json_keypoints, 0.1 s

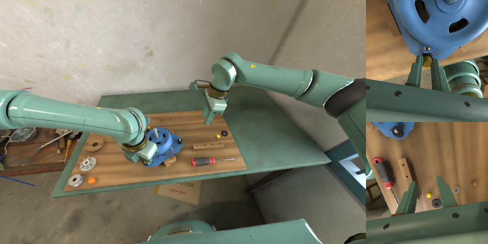R 500 -141 145, -1 18 -98, 100 0 -1, 36. L 372 111 82, 0 1 -100, -50 -87 -1, 17. Base. Camera 163 -9 522, 65 -7 -75, -11 -99 0
{"right": {"points": [500.5, -162.7, 263.5, 471.5, -141.2, 145.7, 527.6, -141.1, 145.2]}, "left": {"points": [371.7, 109.6, 201.6, 362.9, 94.6, 81.4, 381.2, 126.7, 81.8]}, "base": [0.0, 0.0, 0.000]}

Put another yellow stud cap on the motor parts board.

{"right": {"points": [500.3, -163.1, 263.3, 471.3, -141.5, 145.5, 527.4, -141.4, 145.0]}, "left": {"points": [371.2, 110.2, 211.1, 366.6, 102.0, 91.1, 376.6, 119.5, 91.2]}, "base": [0.3, -0.2, 0.000]}
